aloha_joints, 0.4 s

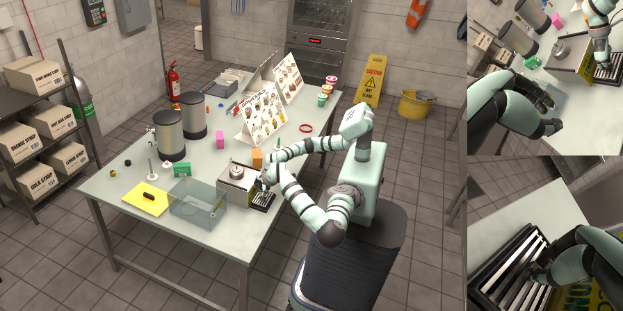R joints 66 23 -56 91 90 -78 -2, 462 73 47, 12 -5 -99, -3 100 -6, 6, tips 13 29 106, 16 47 105, 4 47 105. L joints 86 117 -55 128 135 -71 28, 383 309 322, 0 0 -100, -87 50 0, 18, tips 13 -24 104, 18 -55 106, 3 -54 105. Torso joints 232. Base. Camera 30 1288 1314, 35 -71 -61, -89 -45 0
[1.506, 2.041, -0.961, 2.241, 2.364, -1.241, 0.488, 0.22, 0.013, -0.024, 0.104, 0.018, -0.055, 0.106, 0.003, -0.054, 0.105, 1.149, 0.400, -0.975, 1.581, 1.564, -1.363, -0.042, 0.07, 0.013, 0.029, 0.106, 0.016, 0.047, 0.105, 0.004, 0.047, 0.105, 0.232, 0.000, 0.000, 0.000]

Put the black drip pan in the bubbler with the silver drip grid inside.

[1.506, 2.041, -0.961, 2.241, 2.364, -1.241, 0.488, 0.22, 0.013, -0.024, 0.104, 0.017, -0.056, 0.105, 0.003, -0.054, 0.105, 1.150, 0.401, -0.975, 1.582, 1.564, -1.363, -0.039, 0.12, 0.013, 0.026, 0.106, 0.016, 0.050, 0.105, 0.004, 0.050, 0.105, 0.232, 0.000, 0.000, 0.000]
